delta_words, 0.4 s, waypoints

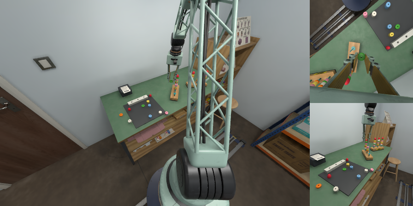R 159 556 847, -1 100 -1, -98 -1 22, 29. Camera 785, 0 72 69, 100 0 0

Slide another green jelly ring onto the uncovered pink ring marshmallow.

R right 56 up 5 away 48 tipaway 0 close 3
